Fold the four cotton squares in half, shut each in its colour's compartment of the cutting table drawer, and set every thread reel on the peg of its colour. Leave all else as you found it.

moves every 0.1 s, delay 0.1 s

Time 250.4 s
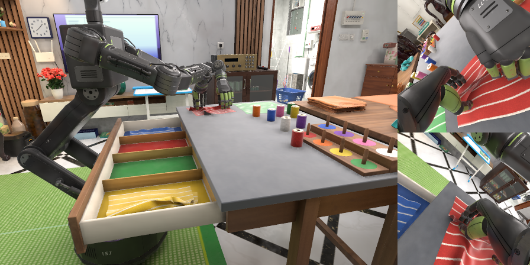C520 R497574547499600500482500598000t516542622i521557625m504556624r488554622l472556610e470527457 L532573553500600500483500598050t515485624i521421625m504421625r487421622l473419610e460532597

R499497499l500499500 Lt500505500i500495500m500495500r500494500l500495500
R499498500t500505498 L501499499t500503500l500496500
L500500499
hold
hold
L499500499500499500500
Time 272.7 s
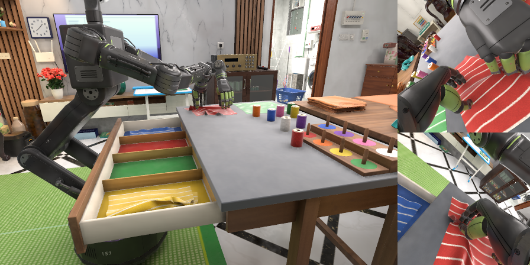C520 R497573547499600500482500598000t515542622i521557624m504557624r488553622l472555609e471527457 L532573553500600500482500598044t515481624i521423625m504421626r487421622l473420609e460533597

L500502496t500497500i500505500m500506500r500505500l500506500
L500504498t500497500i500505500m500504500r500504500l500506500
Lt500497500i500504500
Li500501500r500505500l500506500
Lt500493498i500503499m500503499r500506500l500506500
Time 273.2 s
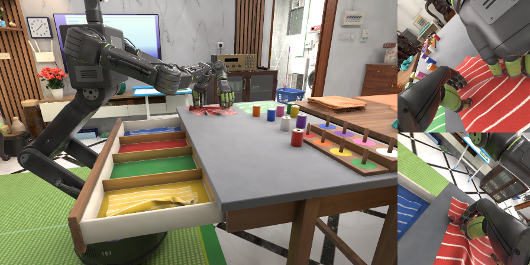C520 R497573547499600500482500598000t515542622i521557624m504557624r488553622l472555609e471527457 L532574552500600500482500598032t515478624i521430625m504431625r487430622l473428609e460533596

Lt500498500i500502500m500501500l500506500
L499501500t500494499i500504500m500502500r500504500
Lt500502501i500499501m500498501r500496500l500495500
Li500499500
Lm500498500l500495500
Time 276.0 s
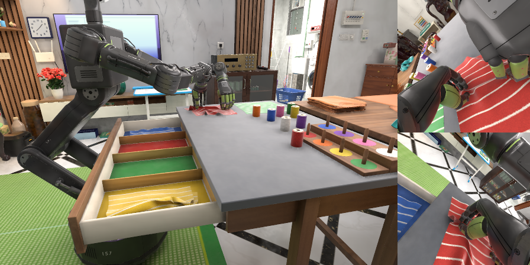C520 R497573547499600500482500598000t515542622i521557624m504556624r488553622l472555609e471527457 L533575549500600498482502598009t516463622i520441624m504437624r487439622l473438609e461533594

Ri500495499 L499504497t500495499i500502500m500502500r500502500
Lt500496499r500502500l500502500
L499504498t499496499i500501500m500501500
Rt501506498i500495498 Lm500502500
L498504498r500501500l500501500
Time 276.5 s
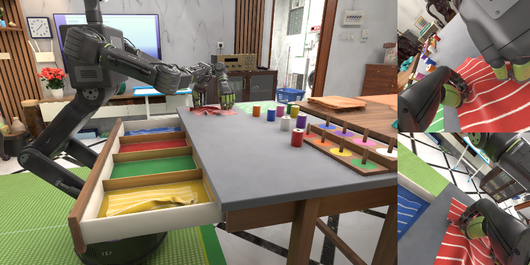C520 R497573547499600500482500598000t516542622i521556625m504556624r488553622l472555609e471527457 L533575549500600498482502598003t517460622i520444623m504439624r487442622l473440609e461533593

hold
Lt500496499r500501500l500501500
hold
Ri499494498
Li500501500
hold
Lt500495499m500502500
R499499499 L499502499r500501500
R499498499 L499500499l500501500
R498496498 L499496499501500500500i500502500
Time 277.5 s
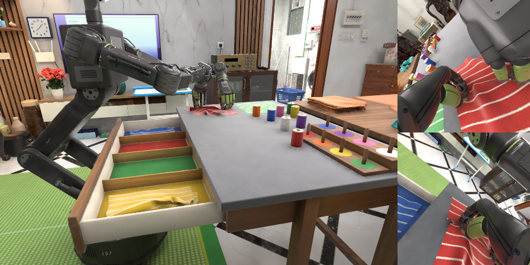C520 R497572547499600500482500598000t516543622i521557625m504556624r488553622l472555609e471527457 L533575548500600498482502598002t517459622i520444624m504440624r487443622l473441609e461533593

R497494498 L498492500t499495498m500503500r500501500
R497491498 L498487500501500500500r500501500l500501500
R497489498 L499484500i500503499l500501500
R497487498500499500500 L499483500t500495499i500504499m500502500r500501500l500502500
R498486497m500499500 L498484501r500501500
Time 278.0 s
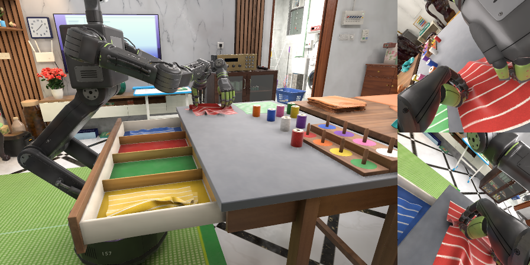C520 R496568546499600500482500598000t516543622i521557625m504556624r488553622l472555609e472524455 L533569549500600500482500598000t516458622i520444624m504442624r487445622l473443609e462531595

R498486497 L498484501
R497485497 L498483500t500494498i500505498m500502499r500502500l500501500
R497484497r500499500 L499483500i500506498l500501500
R497484496 L499484502
R497485496 L498486502
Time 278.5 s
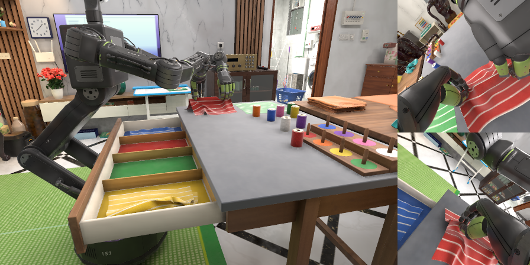C520 R495559545500600500482500598000t516543622i521557625m504555624r488553622l472555609e473521453 L532560549500600500482500598000t516457622i521443625m504443624r487447622l473445609e463528596

R498485497 L499486501
R499484498 L499485500
R499484498 L498484500
R498485499 L499484500
R498485499e503487499 L499485500
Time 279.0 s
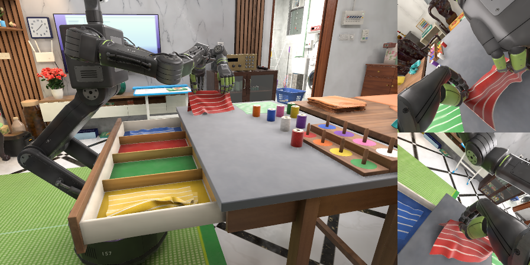C520 R495550544499600500482500598000t515543622i521557625m504555624r488552622l472555609e474517453 L532551550500600500482500598000t516457622i521443625m504443624r487447622l473445609e464524597

R498486498 L499487500
R498488498 L499488500501500500500
R498492499 L499491500
R499494499 L499494499
L499497499
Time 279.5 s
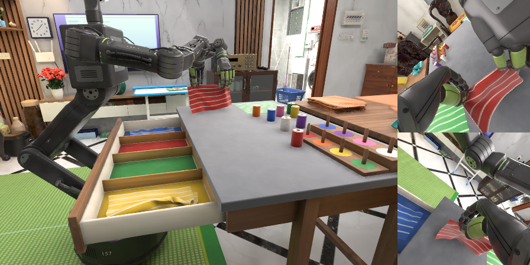C520 R494543543499600500482500598000t515543622i521557625m504555624r488552622l472555609e475512452 L532544551500600501482499598000t516457622i521443625m504443624r487447622l473445609e465521597

R499499500 L499499499
hold
hold
hold
hold
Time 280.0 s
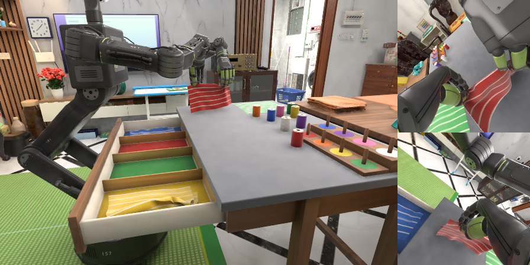C520 R494542543499600500482500598000t515543622i521557625m504555624r488552622l472555609e475512453 L532544550500600500482499598000t516457622i521443625m504443624r487447622l473445609e465521597

hold
hold
hold
hold
hold
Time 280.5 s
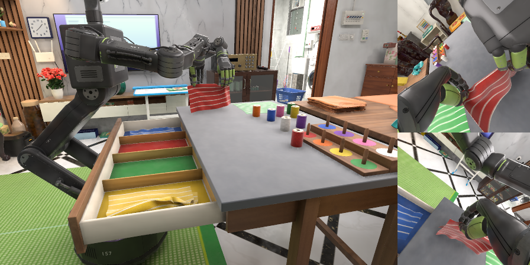C520 R494543543499600500482500598000t515543622i521557625m504555624r488552622l472555609e475512453 L532544550500600500482499598000t516457622i521443625m504443624r487447622l473445609e465521597

hold
hold
hold
hold
hold
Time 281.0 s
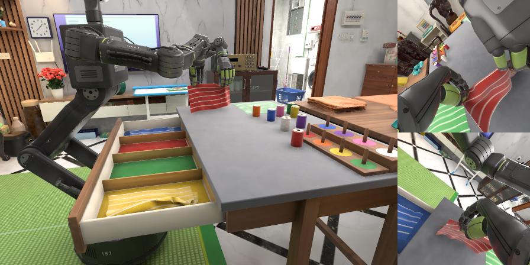C520 R494543543499600500482500598000t515543622i521557625m504555624r488552622l472555609e475512453 L532544550500600500482499598000t516457622i521443625m504443624r487447622l473445609e465521597

hold
hold
hold
hold
hold
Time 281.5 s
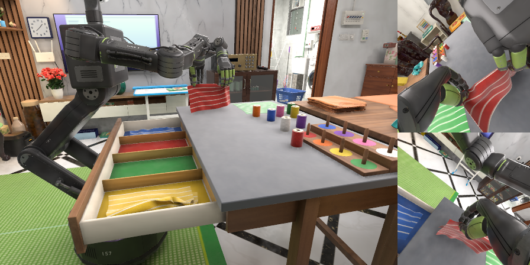C520 R494543543499600500482500598000t515543622i521557625m504555624r488552622l472555609e475512453 L532544550500600500482499598000t516457622i521443625m504443624r487447622l473445609e465521597

hold
hold
R499501500 L499501501
R498503502500500499500 L498502503
R498505505 L498504504
R498505506 L498506504
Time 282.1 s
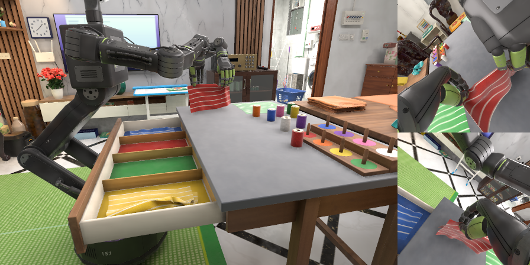C520 R494543544500600500481500598000t515543622i521557625m504555624r488552622l472555609e475513454 L532544552500600501482499598000t516457622i521443625m504443624r487447622l473445609e465522598

R498505507 L498508506
R497506508500501500500 L497509508
R497507509 L497510509499499499500
R498507509 L497510510
R498508508 L496510509500500500500
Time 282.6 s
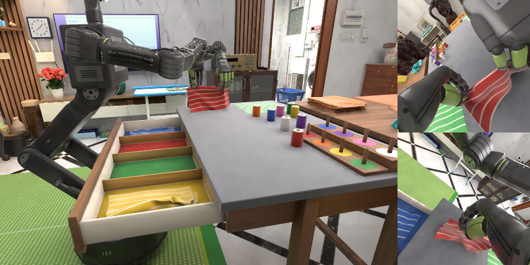C520 R493546549500600500482500598000t515543622i521557625m504555624r488552622l472555609e475514458 L531549556501600500481501598000t516457622i521443625m504443624r487447622l473445609e462525601

R498509507500500499500 L497509508
R498508507 L498510507
R498508507 L498511506
R499510504 L499512504
R500511500 L500512501
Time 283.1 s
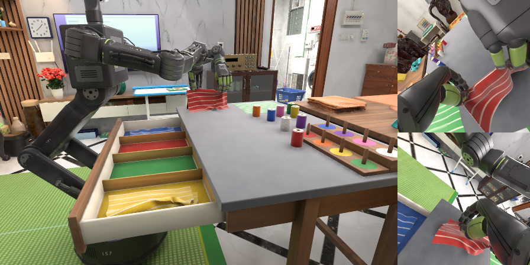C520 R493551554500600500482501598000t515543622i521557625m504555624r488552622l472555609e474516461 L530554560500600500482500598000t516457622i521443625m504443624r487447622l473445609e460527603

R500512498 L500512497
R500513496 L500511494
R501513494 L500509493
R501512492 L500508493
R501511491 L500507493
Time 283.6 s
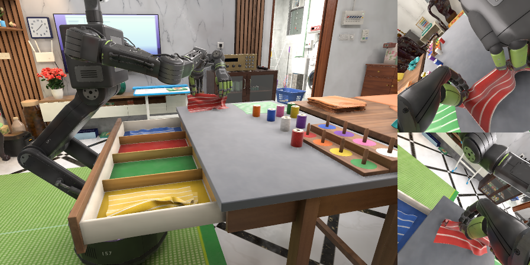C520 R494557552501600500482500598000t515543622i521557625m504555624r488552622l472555609e473520459 L531560559500600500482500598000t516457622i521443625m504443624r487447622l473445609e460529601

R501510491 L500507493
R500508492 L500507494
R500507493 L500506495
R499506495 L499504496
R499505496 L499502496
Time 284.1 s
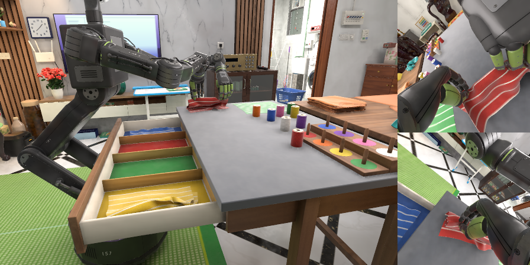C520 R494562548501600500482500598000t515543622i521557625m504555624r488552622l472555609e472522456 L531564556500600500482500598000t516457622i521443625m504443624r487447622l473445609e460531599

hold
hold
L499501500
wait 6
R498501502 L499500500
R498502504 L499500501
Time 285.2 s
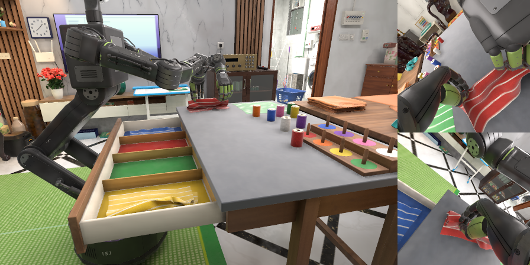C520 R494563548501600500482500598000t515543622i521557625m504555624r488552622l472555609e472523456 L531564555500600500482500598000t516457622i521443625m504443624r487447622l473445609e460531599

R498503507 L498501502
R497504509 L498501503
R497504512 L498502503
R496504515501500500500 L498502504
R496505515 L498502505
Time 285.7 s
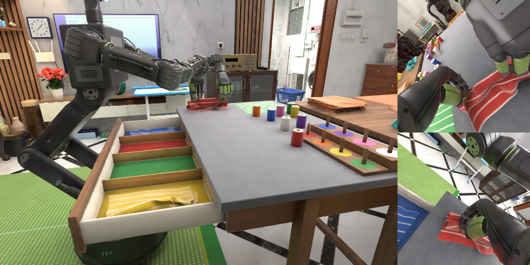C520 R493564553500600500482500598000t515543622i521557625m504555624r488552622l472555609e472523462 L531565557500600500482500598000t516457622i521443625m504443624r487447622l473445609e459531600

R497505513e501498513 L499502505
R498504508500500500500t501501500i500498499m500502500r500503500l500503500e501497508 L499501502501501500500
R499501502t500493502i500503500m500506501r500508500l500506500 L499500500
R502495496t500485503i500509501m500510501r500510500l500509500
R504491492t500487502i500508501m500507501r500509499l501507500
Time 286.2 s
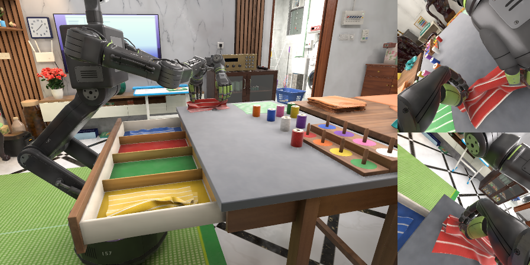C520 R493566558500600500482500598003t516540623i521557625m504559625r488557622l472558609e472523465 L531565559500600500483500598000t516457622i521443625m504443624r487447622l473445609e459531601

R505493489m500505500r500507500l500507500
R505497487t500499500i500499500m500499500r500502500l500503500
R504501485i500499500m500499500
R504504484m500499500r500497500l500498500
R504504484t500506499i500497499
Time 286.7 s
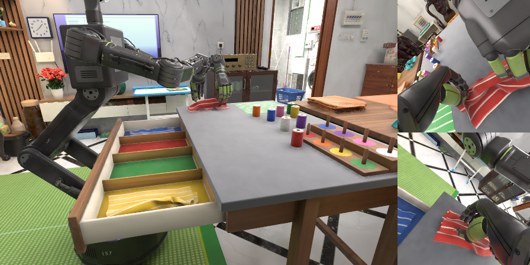C520 R496563552500600500482500598018t515530624i521563626m504563625r488564622l472566610e472523459 L531565559500600500483500598000t516457622i521443625m504443624r487447622l473445609e459531601

R504503485t500503500i500497500m500497500r500497500l500497500
R503503487t500503499i500497499m500499499r500495500l500495500
R503503489t500501500i500498500m500496500r500498500l500498500
R502502491t500502500m500499500r500496500l500496500
R502502493t500507499i500497500m500499500r500501500l500501500
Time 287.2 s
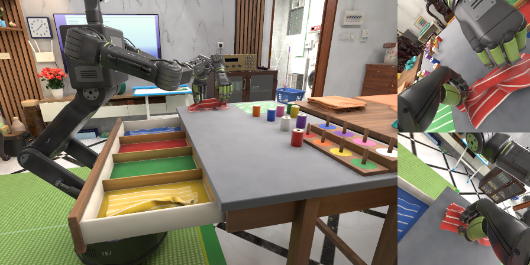C520 R498565545500600500482500598011t516534624i521560625m504561625r488559622l472561610e472524454 L531565559500600500483500598000t516457622i521443625m504443624r487447622l473445609e459531601

Rt499500500i500499500
Rt500504498i500497499m500498499
Rt500496501i500501500m500499500
R499501499m500499501
Ri500502501m500502501
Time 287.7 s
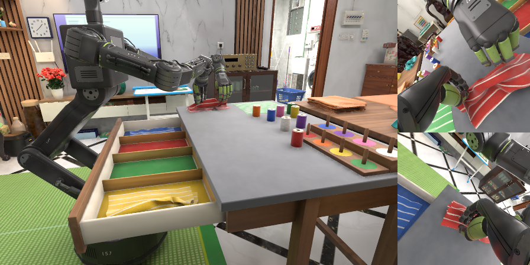C520 R499565544500600500482500598008t515536624i521558625m504559625r488560622l472562610e472524454 L531565559500600500483500598000t516457622i521443625m504443624r487447622l473445609e459531601

R499503499t500503499i500499500m499500500
R499505499t500499500i500501500r500499500l500498500
R500507499t500504499i500499499m500498499
R500509499t500501501i500498500m500496500r500497500l500497500
R500511499t500502500i500499500m501500500
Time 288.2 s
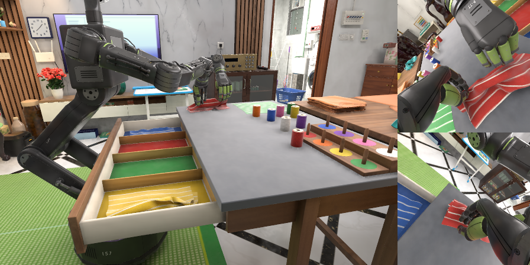C520 R499568543500600500482500598006t515537624i521558625m504558625r488559622l472560610e471525454 L531565559500600500483500598000t516457622i521443625m504443624r487447622l473445609e459531601

R500512499t500501501i500498501m500497501r500495500l500494500
R500511499t500503500i500497500m500496500r500494500l500494500
R500510499i500496500l501494500
R499508500t500504500i500495500m500495500r500494500l501494499
R499506500500500500500t499504500i500496500m500495500r500494500
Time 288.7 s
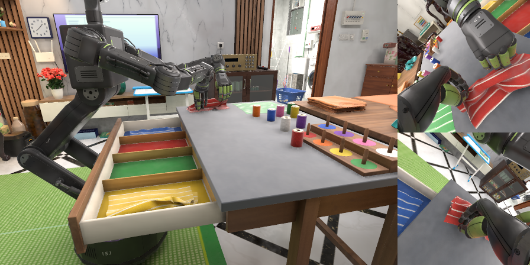C520 R499574543500600500482500598000t516540624i521554625m504553625r488551622l472552610e470528455 L531565559500600500483500598000t516457622i521443625m504443624r487447622l473445609e459531601

R499503499i500495500m500495500
Rt500505500i500494499m500495500l500499500
Rt500505500m500496500
Rt500506499
Rt501507498i499495499m500498499
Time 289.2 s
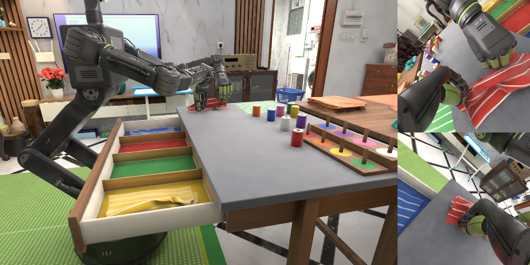C520 R499574543500600500482500598000t515541626i521551626m504548626r488546622l472549609e470528455 L531565559500600500483500598000t516457622i521443625m504443624r487447622l473445609e459531601

Rt501511496i499493497m501497498
Rt502516494i499490496m501496497
Rt500501499i500499500m500502499r500504500l500504500
R499501499t500502499
R499502499i499498499
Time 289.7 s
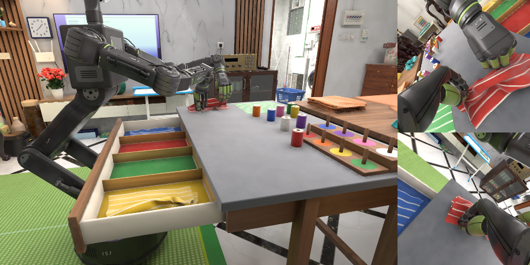C520 R499574543500600500482500598000t515542625i522552626m504550625r488549622l472552609e470528455 L531565559500600500483500598000t516457622i521443625m504443624r487447622l473445609e459531601

R499503499t502516495i498489496m501494499r500498500l500497500
R499503499
R499503500t502515495m501494498
R499504499
hold
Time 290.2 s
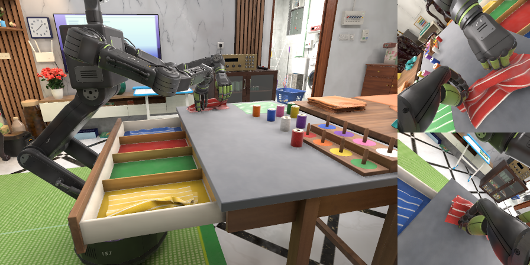C520 R499575544500600500482500598000t514543625i520551626m505548625r488547622l472549609e470529455 L531565559500600500483500598000t516457622i521443625m504443624r487447622l473445609e459531601

Ri500490496m500496498
hold
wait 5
R499503496
R499503494
R500503491 L499501499
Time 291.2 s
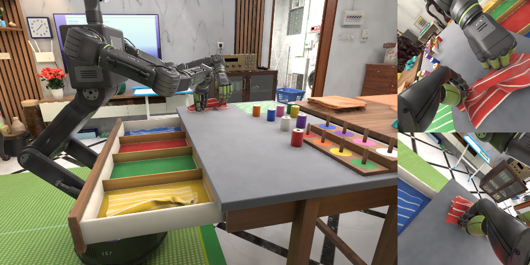C520 R499575543500600501482500598000t514544625i522550626m504549626r488547622l472549609e470529454 L531565559500600500483500598000t516457622i521443625m504443624r487447622l473445609e459531601

R501503489 L499502498500499500500
R502504486
R502504483 L500502498
R502504482499500501500 L500503497
R503504482 L500503496
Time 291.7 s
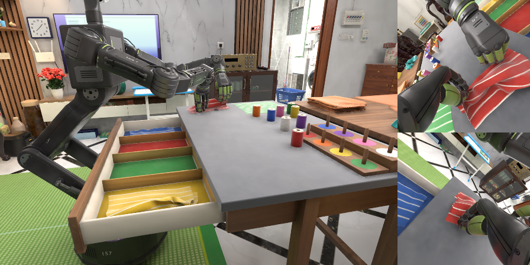C520 R500575537500600501482499598000t514544625i522550626m504549626r488547622l472549609e469529449 L531566558500600500482500598000t516457622i521443625m504443624r487447622l473445609e459532601

R503504481 L500503496
R503504481 L500503496
R503504481 L500503494
R503504482 L500503493
R503504482 L500504492
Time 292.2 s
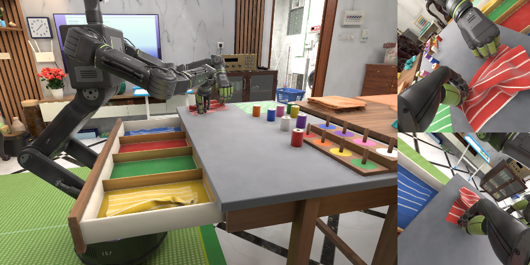C520 R502575528500600501482499598000t514544625i522550626m504549626r488547622l472549609e467529443 L531567556500600500482500598000t516457622i521443625m504443624r487447622l473445609e460532599

R503504482 L500504491
R503504482 L501504490
R503504481 L502504490
R503504481 L502503490
R503504483 L501503492
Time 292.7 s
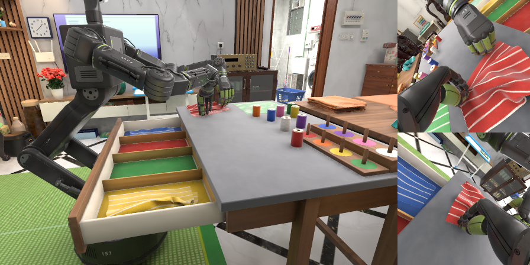C520 R504575520500600501482499598000t514544625i522550626m504549626r488547622l472549609e466529437 L532569551500600500482500598000t516457622i521443625m504443624r487447622l473445609e461532595

R502505482e498496490 L500503492
R502505481 L500503492
R503504480 L501503492
R503504482 L502503492
R502504485 L501502493
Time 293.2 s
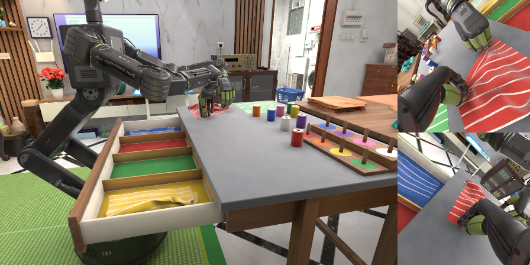C520 R506575511500600501482499598000t514544625i522550626m504549626r488547622l472549609e464528432 L533571547500600500482500598000t516457622i521443625m504443624r487447622l473445609e462532593

R501504487 L500501494
R500504489 L499501495
R500504492 L499501496
R499504495
R499504496
